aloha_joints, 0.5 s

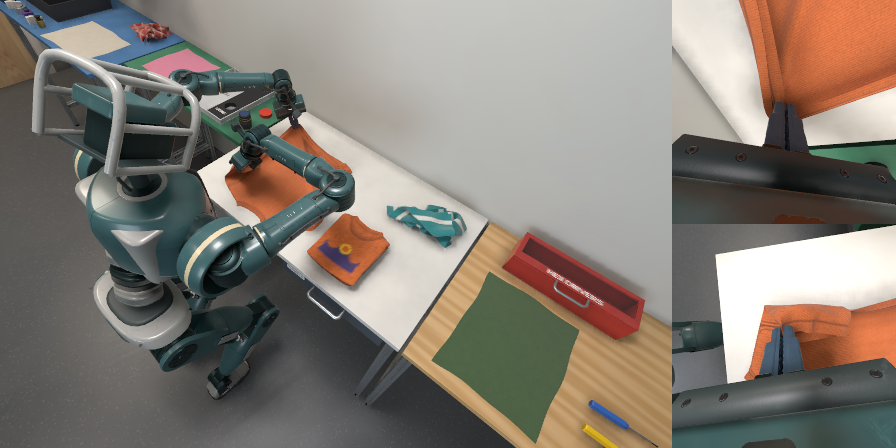R joints 100 16 -94 108 -79 57 -7, 354 108 877, -5 49 -87, 99 12 1, 2. L joints 102 18 -108 53 -80 71 -91, 665 153 863, 27 -3 -96, -78 58 -24, 2. Torso joints 250. Base. Camera -128 -610 1690, 51 33 -80, 63 -77 9
[1.776, 0.310, -1.885, 0.925, -1.391, 1.246, -1.591, 0.02, 1.740, 0.277, -1.638, 1.878, -1.378, 0.988, -0.115, 0.02, 0.250, 0.000, 0.000, 0.000]

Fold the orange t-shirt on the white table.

[1.779, 0.288, -1.885, 0.904, -1.397, 1.207, -1.257, 0.00, 1.754, 0.343, -1.618, 1.886, -1.291, 1.048, -0.257, 0.00, 0.250, 0.000, 0.000, 0.000]
